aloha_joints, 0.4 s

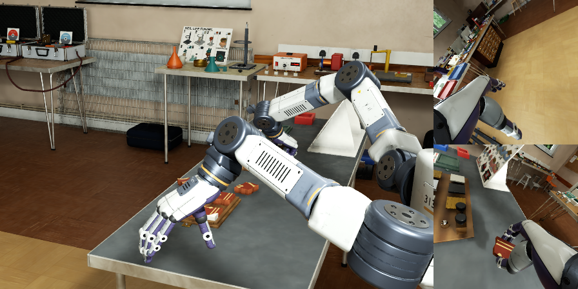R joints 18 119 -66 73 95 -74 135, 117 -842 79, 5 -20 -98, -97 -26 0, 38, tips 15 20 124, 24 73 125, 6 74 125, -10 43 56, -22 42 51. L joints 105 2 -84 72 -112 88 -111, 619 -89 218, 0 0 -100, -100 0 0, 96, tips 15 12 123, 21 -106 124, 4 -106 125, -13 -107 122, -28 -104 102. Torso joints 521. Base. Camera 796 766 688, -26 -92 -30, -96 27 2
[1.832, 0.040, -1.471, 1.262, -1.962, 1.531, -1.931, 1.00, 0.015, 0.012, 0.123, 0.021, -0.106, 0.124, 0.004, -0.106, 0.125, -0.013, -0.107, 0.122, -0.028, -0.104, 0.102, 0.323, 2.079, -1.157, 1.281, 1.656, -1.289, 2.352, 0.39, 0.015, 0.020, 0.124, 0.024, 0.073, 0.125, 0.006, 0.074, 0.125, -0.010, 0.043, 0.056, -0.022, 0.042, 0.051, 0.521, 0.000, 0.000, 0.000]

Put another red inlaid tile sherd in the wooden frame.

[1.832, 0.041, -1.470, 1.262, -1.961, 1.531, -1.932, 1.00, 0.015, 0.012, 0.123, 0.021, -0.106, 0.124, 0.004, -0.106, 0.125, -0.013, -0.107, 0.122, -0.028, -0.104, 0.102, 0.336, 2.130, -1.115, 1.458, 1.535, -1.151, 2.263, 0.24, 0.017, 0.041, 0.119, 0.023, 0.062, 0.123, 0.005, 0.062, 0.122, -0.010, 0.044, 0.056, -0.021, 0.042, 0.051, 0.520, 0.000, 0.000, 0.000]
